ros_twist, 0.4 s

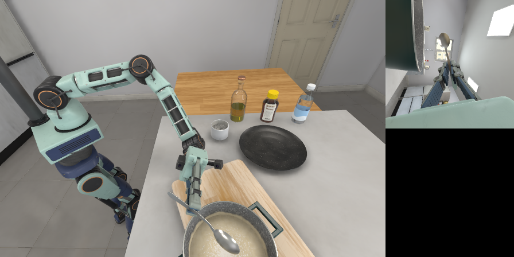R 127 -684 1122, -65 -70 29, 47 -7 88, 8. Camera 8 -841 1511, 50 58 -64, 72 -69 -6

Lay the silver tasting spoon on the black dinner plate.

twist: {linear: {x: 0.106, y: 0.021, z: 0.015}, angular: {x: 0.19, y: -0.58, z: 0.00}}
gripper: {position: 0.000}
